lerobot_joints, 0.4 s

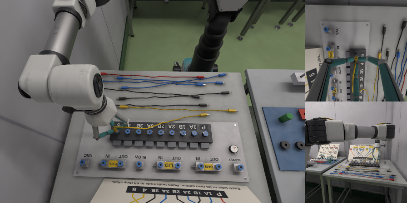R joints 96 65 -89 63 -91 93 32, 590 -520 94, -1 0 -100, -84 55 1, 15, tips 0 -14 199, 12 7 199, -12 7 200. Torso joints 303. Base. Camera 762 -381 654, -43 0 -90, 3 100 -1
{"j1.pos": 95.7, "j2.pos": 65.0, "j3.pos": -89.1, "j4.pos": 63.5, "j5.pos": -91.0, "j6.pos": 92.7, "j7.pos": 31.5, "grip.pos": 9, "thumb_x.pos": 0.0, "thumb_y.pos": -13.9, "thumb_z.pos": 199.4, "index_x.pos": 12.0, "index_y.pos": 6.9, "index_z.pos": 199.4, "middle_x.pos": -12.2, "middle_y.pos": 7.1, "middle_z.pos": 199.7, "t1.pos": 303.3, "forward.pos": 0.0, "left.pos": 0.0, "turn_left.pos": 0.0}

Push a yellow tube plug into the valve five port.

{"j1.pos": 95.6, "j2.pos": 64.8, "j3.pos": -89.1, "j4.pos": 63.2, "j5.pos": -91.0, "j6.pos": 92.5, "j7.pos": 31.4, "grip.pos": 0, "thumb_x.pos": 0.0, "thumb_y.pos": -5.9, "thumb_z.pos": 199.4, "index_x.pos": 5.8, "index_y.pos": 2.9, "index_z.pos": 199.4, "middle_x.pos": -4.6, "middle_y.pos": 2.4, "middle_z.pos": 199.8, "t1.pos": 303.3, "forward.pos": -0.1, "left.pos": 0.0, "turn_left.pos": 0.0}
